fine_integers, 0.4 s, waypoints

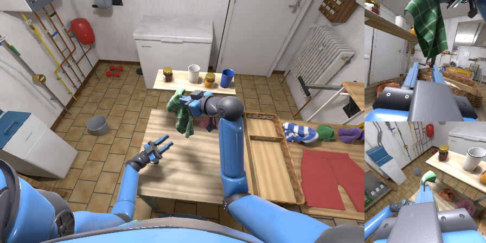R 538 46 454, 56 66 -50, 76 -65 0, 2. L 485 116 213, 56 -75 35, -80 -60 0, 36. Base. Head 6 54. Camera 103 7 918, 58 6 -81, 10 -99 0
53758,4597,45418,-21915,-10111,-12601,204,48523,11606,21282,13103,-6549,18809,3614,0,0,0,1003,9460

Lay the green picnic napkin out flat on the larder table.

53776,4589,45414,-21850,-10195,-12560,304,50831,7453,21768,12346,-6161,19266,3614,-8,-2,0,1003,9460
